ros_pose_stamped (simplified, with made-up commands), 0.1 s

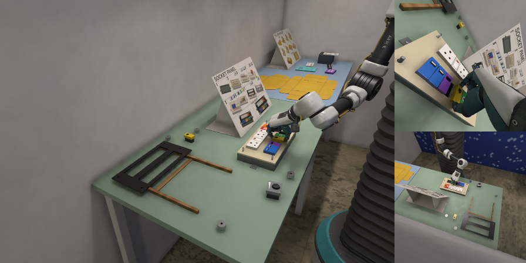R 356 -413 53, -32 -10 -94, 27 -96 0, 25, tips 13 19 124, 14 72 125, 7 45 63, -10 43 56, -22 41 51. Base. Camera 1183 75 599, -55 -68 -48, -76 65 -4
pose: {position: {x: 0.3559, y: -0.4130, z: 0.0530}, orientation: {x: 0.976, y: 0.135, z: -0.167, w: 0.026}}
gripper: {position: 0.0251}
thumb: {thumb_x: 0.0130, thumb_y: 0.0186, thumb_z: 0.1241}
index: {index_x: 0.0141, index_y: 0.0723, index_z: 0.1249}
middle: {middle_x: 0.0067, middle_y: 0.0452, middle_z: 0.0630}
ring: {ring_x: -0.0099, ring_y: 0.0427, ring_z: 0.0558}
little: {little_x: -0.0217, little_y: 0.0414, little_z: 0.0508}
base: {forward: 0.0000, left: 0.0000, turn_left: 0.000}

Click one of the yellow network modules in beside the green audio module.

pose: {position: {x: 0.3560, y: -0.4131, z: 0.0524}, orientation: {x: 0.976, y: 0.135, z: -0.167, w: 0.025}}
gripper: {position: 0.0267}
thumb: {thumb_x: 0.0130, thumb_y: 0.0166, thumb_z: 0.1241}
index: {index_x: 0.0141, index_y: 0.0743, index_z: 0.1249}
middle: {middle_x: 0.0067, middle_y: 0.0452, middle_z: 0.0631}
ring: {ring_x: -0.0099, ring_y: 0.0429, ring_z: 0.0554}
little: {little_x: -0.0210, little_y: 0.0406, little_z: 0.0517}
base: {forward: -0.0001, left: 0.0002, turn_left: 0.000}
